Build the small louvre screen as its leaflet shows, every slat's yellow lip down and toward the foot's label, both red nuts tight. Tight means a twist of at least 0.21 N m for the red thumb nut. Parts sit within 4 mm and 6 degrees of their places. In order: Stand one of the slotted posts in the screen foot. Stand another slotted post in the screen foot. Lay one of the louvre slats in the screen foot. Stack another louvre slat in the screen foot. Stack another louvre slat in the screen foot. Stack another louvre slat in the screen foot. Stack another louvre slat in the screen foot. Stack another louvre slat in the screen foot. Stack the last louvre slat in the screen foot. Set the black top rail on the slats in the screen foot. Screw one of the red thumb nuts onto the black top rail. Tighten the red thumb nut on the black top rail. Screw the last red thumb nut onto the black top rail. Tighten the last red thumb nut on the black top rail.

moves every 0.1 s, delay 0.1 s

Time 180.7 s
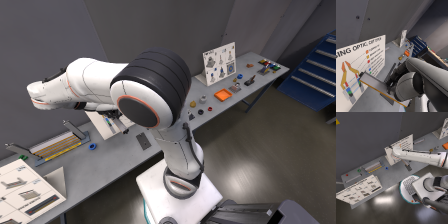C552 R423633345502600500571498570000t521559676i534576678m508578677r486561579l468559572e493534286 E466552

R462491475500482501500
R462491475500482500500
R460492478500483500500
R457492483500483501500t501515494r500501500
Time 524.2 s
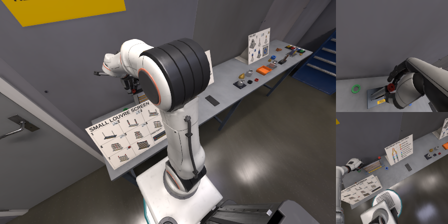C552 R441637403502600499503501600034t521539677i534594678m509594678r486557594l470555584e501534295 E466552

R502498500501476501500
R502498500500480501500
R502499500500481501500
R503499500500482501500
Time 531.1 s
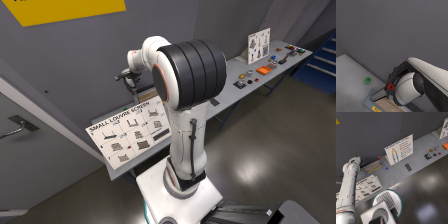C552 R441637404500600500442500582018t522547677i534584678m509588678r486561579l469559572e507533294 E466552

hold
hold
hold
R501498500500502500500
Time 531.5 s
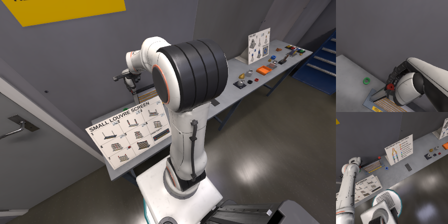C552 R441637404500600501444499583018t522547677i534584678m509588678r486561579l469559572e507533293 E466552

R501499500500506500500
R501499500499511499500
R500498500499515499500
R500499500500518500500
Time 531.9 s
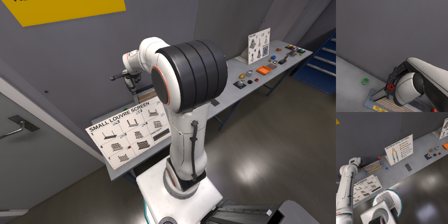C552 R441637404501600500454500589018t522547677i534584678m509588678r486561579l469559572e507533293 E466552

R501498500501519500500
R500498500500520500500
R500499500500523499500
R500499500500525499500
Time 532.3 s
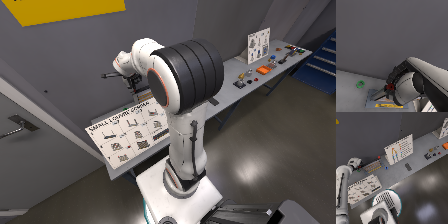C552 R441637404500600500488500599018t521547677i534584678m509588678r486561579l469559572e504533293 E466552

R500499500500525499500
R500499500500526499500
R500499500500526499500
R501499500500526499500
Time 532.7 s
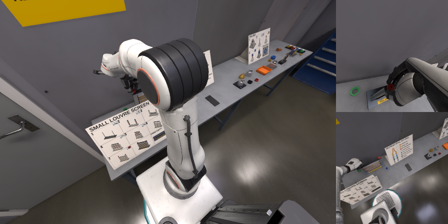C552 R441637404500600500527500596018t521547677i534584678m509588678r486561579l469559572e499535297 E466552

R501498500500526499500
R501498500499525500500
R501499500499526500500t503518495i498493498m499490496
R501499500499525499500
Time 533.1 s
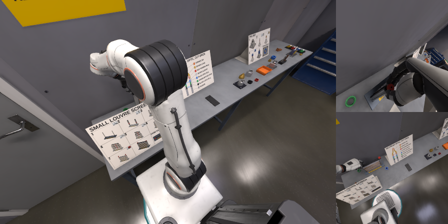C552 R441637404500600500562500578018t521547677i534584678m509588678r486561579l469559572e491538303 E466552

R501499500499522499500
R501499500499518500500
R501499499499512500500
R500499499499507500500
